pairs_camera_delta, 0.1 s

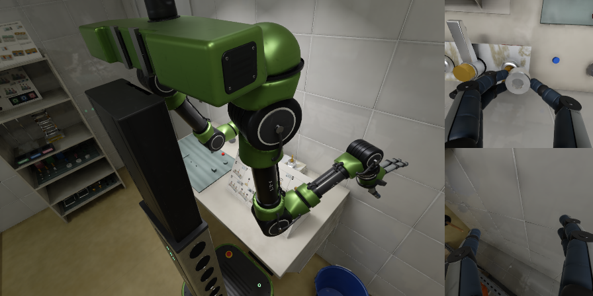R 611 116 782, 88 16 45, 33 -88 -34, 126, tips 0 -75 146, 12 74 147, -12 74 147. L 211 -70 1299, 18 81 56, -61 -36 71, 33, tips 0 25 144, 12 -25 146, -12 -25 146. Base. Camera 939, -12 -78 -61

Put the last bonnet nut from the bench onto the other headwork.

R: position x=+0 y=+0 z=+0 thumb thumb_x=+0 thumb_y=+0 thumb_z=+0 index index_x=+0 index_y=+0 index_z=+0 middle middle_x=+0 middle_y=+0 middle_z=+0 | L: position x=+32 y=+9 z=-8 rotation rx=-0.4 ry=-0.5 rz=-0.9 grip=-15 thumb thumb_x=+0 thumb_y=-15 thumb_z=-5 index index_x=+0 index_y=+13 index_z=-4 middle middle_x=+0 middle_y=+12 middle_z=-3 | base forward=+0 left=+0 turn_left=+0.0
